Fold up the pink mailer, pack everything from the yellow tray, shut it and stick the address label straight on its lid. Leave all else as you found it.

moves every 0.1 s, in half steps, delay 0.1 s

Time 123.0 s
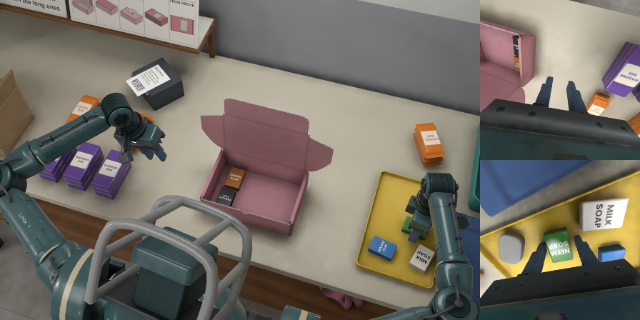C556 R607826414501600500453500411055e596768340 L439794453527596505408524533028e361757412

hold
hold
R500500500500500500495
hold
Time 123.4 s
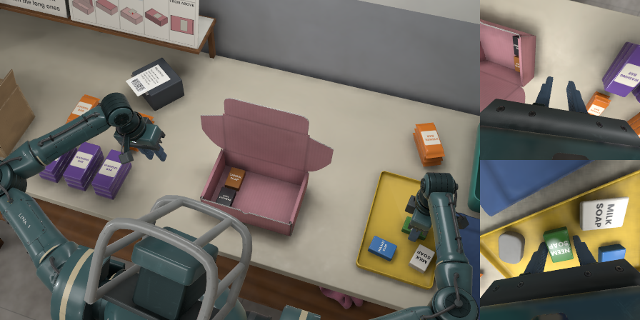C556 R607827414501600500453500411050e596768340 L439794453527596505408524533028e361757412

R500500500500500500495
hold
R500500500500500500495
hold
R500500500500500500495
hold
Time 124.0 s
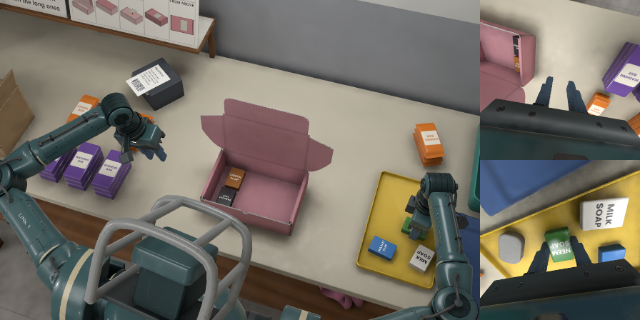C556 R607827414501600500453500411041e596768340 L439794453527596505408524533028e361757412

hold
R498478501
R493454503500502500500
R468426508500514500500
R440414512500526500500
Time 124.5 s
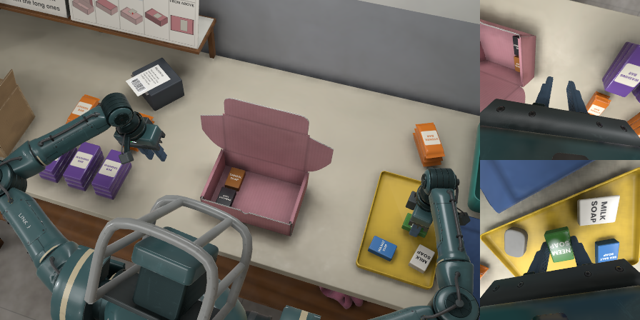C556 R606820414501600500452501412041e596766340 L439794453527596505408524533028e361757412

R410424519500542500500
R391448526498552501500
R380470530498558501500e482482543
R374480533501560502500e478482549
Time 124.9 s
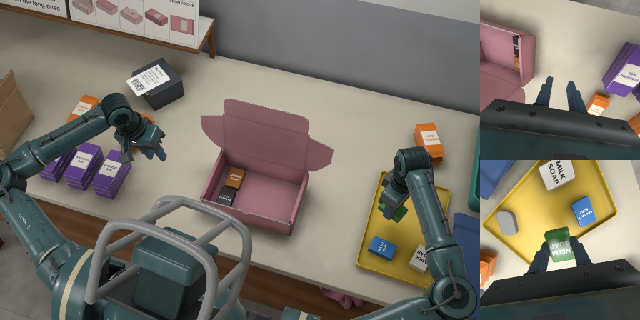C556 R585806419501600500427501432041e595762344 L439794453527596505408524533028e361757412

R373488534501560502500
R372492536501558502500
R373494536500558500500
R374494533500560500500e454488567
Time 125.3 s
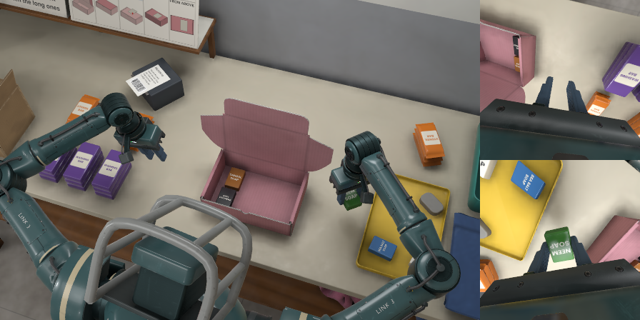C556 R558804426501600500405501469041e589759357 L439794453527596505408524533028e361757412

R377498529501560502500e448484565
R380502530501560502500
R381506534501558502500
R381510539500552500500
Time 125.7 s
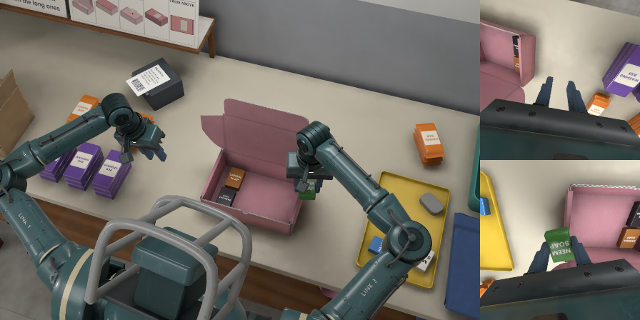C556 R532804433501600500401501512041e578757371 L439794453527596505408524533028e361757412

R385514548500534500500
R392516558
R411516556e410502549
R431514547
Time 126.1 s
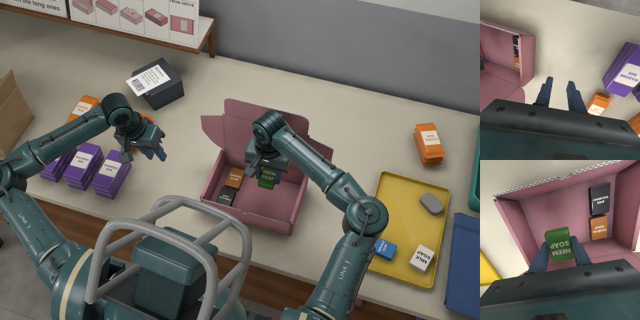C556 R508807443501600499405501532041e559758386 L439794453527596505408524533028e361757412

R464506527
R489502509
hold
hold
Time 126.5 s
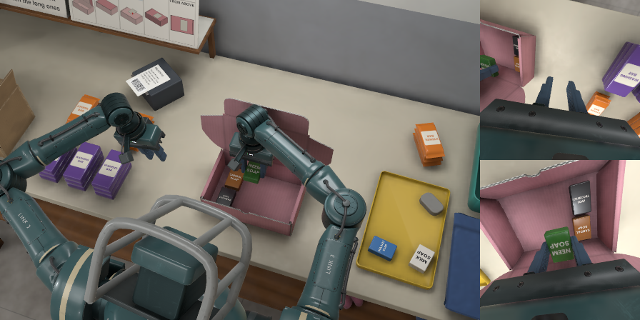C556 R501808448501600500405501532041e548758391 L439794453527596505408524533028e361757412

hold
R498546501
R496588502500502500500
R498600501
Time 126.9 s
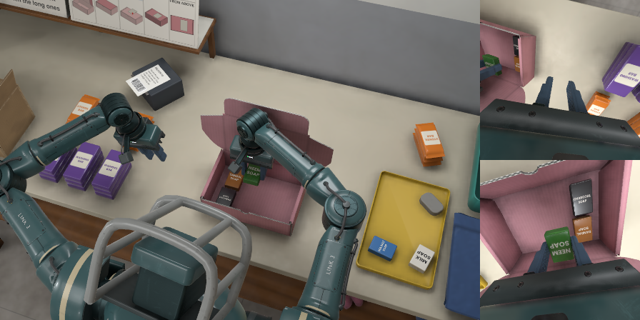C556 R501814448500600499405501532041e549760391 L439794452527596505408524533028e361757412

R499576498500502500514e502534499
R501544497500500500512
hold
hold
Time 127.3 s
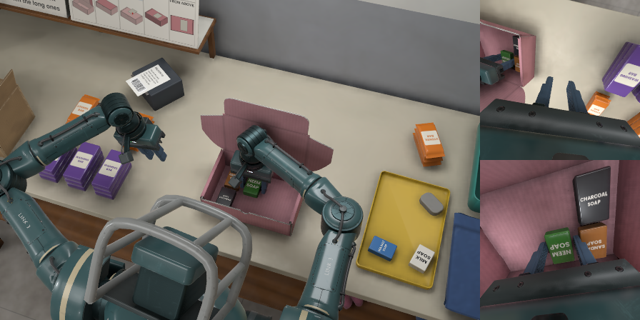C556 R501828448500600499405501532053e549768391 L439794453527596505408524533028e361757412

hold
hold
R500478500
R503454497500496500500
R516430473500472500500
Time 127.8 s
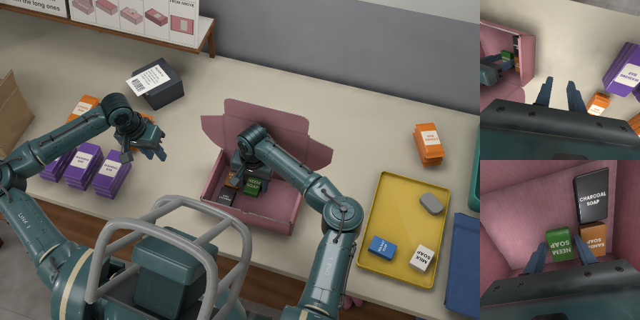C556 R501825448500600499405501532053e549767391 L439794453527596505408524533028e361757412

R531420442500446500500
R544424418501432502500e583460456
R556440406500428500500e589468444
R576458406497428499500e596484430
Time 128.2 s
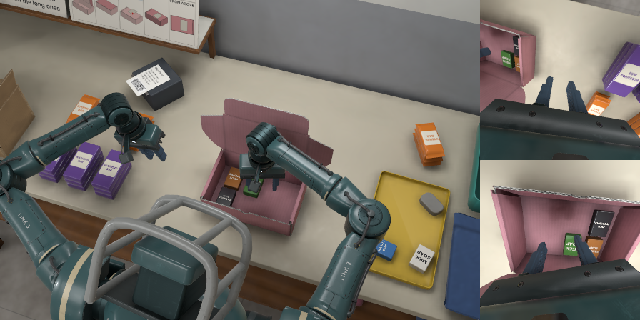C556 R508809435500600501400500494053e560760385 L439794453527596505409524533028e361757412

R594472413497428499500e595494419
R609486426498426501500e591502410
R617498438498426501504
R621506447497428499500
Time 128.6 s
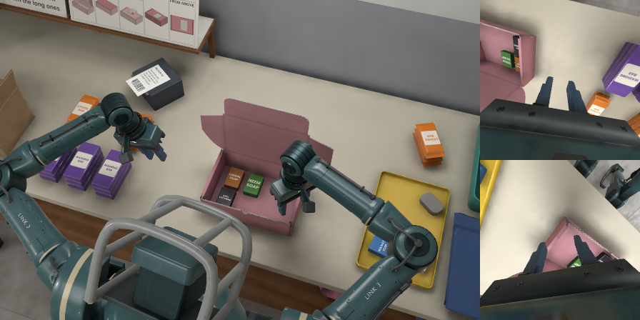C556 R529804418500600501417500444053e580758369 L439794453527596505409524533028e361757412

R623510453499432498500
R623512457499448498497
R622514460497468499500
R622518460497486499500e531510409
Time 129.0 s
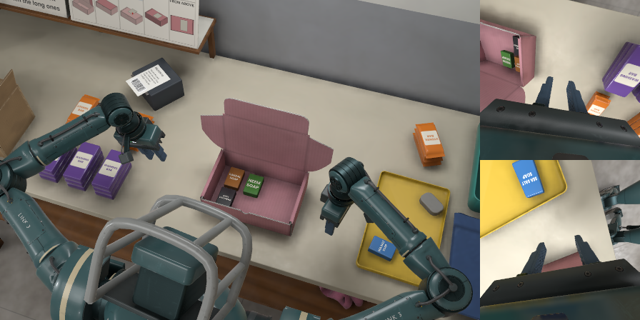C556 R555806408500600501448501414054e593762348 L439794453527596505409524533028e361757412

R620522461e523504415
R603518466
R578512473
R544506485
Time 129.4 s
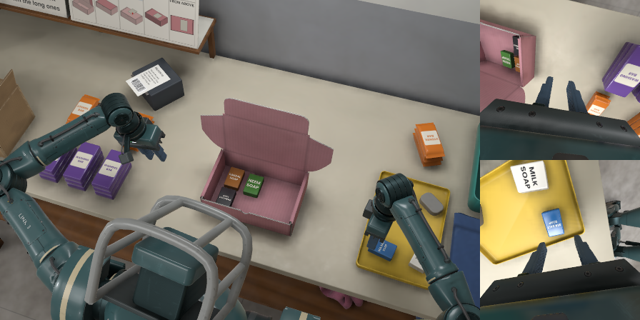C556 R578810401500600500451500413054e598763331 L439794453527596505408524533028e361757412

R515502495500500500504
hold
R500500500500500500497
hold
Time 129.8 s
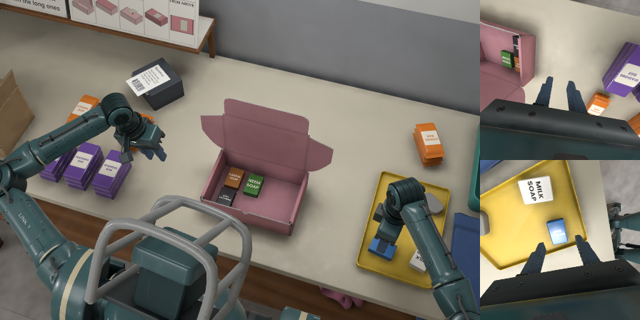C556 R582810400500600500451500413058e599764327 L439794453527596505408524533028e361757412

hold
hold
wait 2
R503542503500502500500
R508580503500504500500
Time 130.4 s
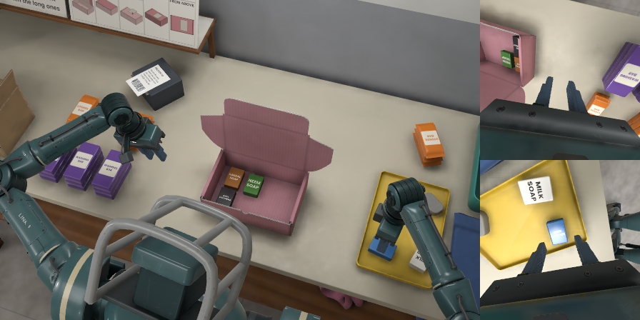C556 R582811400500600500451500413055e599764327 L439794453527596505408524533028e361757412

R507584501
R502560499
R498532501
R498512501
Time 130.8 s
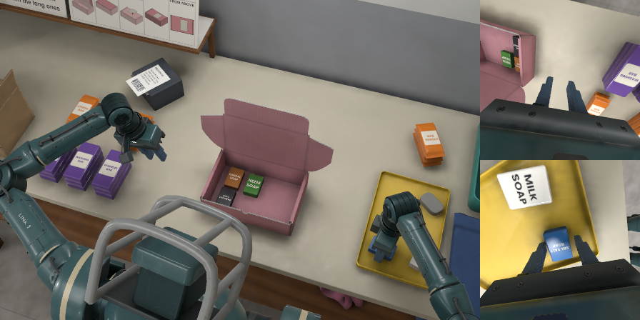C556 R583827400500600500450500414055e599768327 L439794453527596505408524533028e361757412

hold
R500500500500500500495
hold
hold
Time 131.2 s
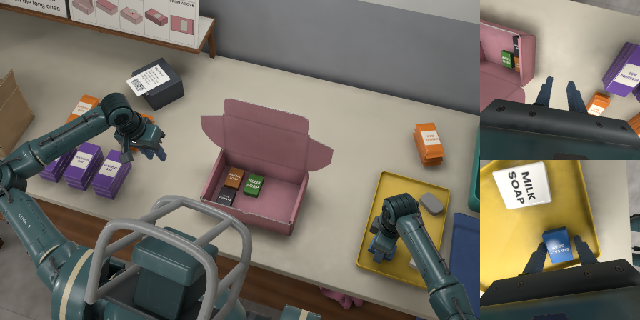C556 R583827400500600500450500414050e599769327 L439794453527596505408524533028e361757412

R500498500500500500495
hold
R500500500502500499495
hold
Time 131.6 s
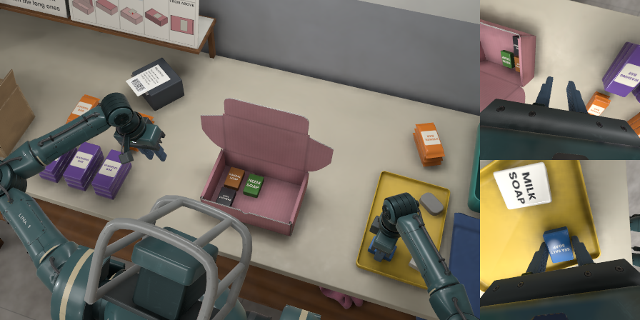C556 R583827400500600500450500414042e599769327 L439794453527596505408524533028e361757412

R500500500500500500495
hold
R500500500500500500495
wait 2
R499480498
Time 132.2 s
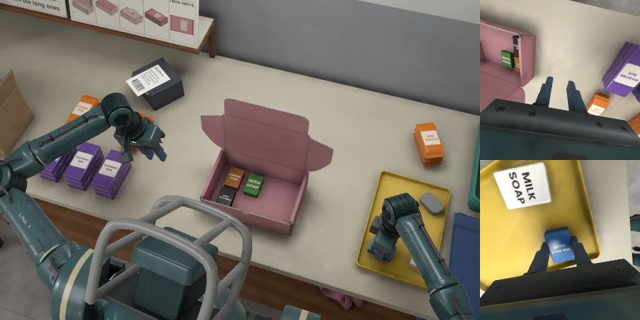C556 R583827400500600500450500414041e599769327 L439794453527596505408524533028e361757412

R494456501
R474430514
R449418528500502500500e492474545
R421428538498510501500e488474565
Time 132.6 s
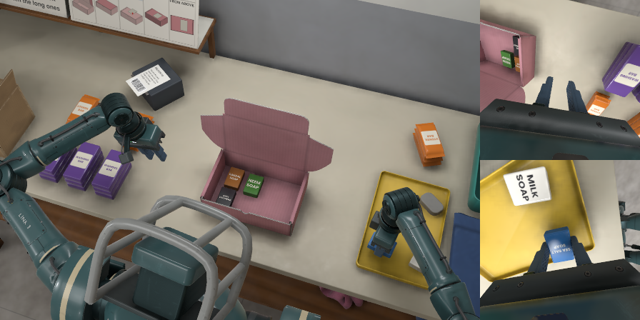C556 R581819401500600501450501414041e599767328 L439794453527596505408524533028e361757412

R403448542500520500500e482478576
R394466546500538500500e476480581
R390476548500554500500
R390484548500562500500
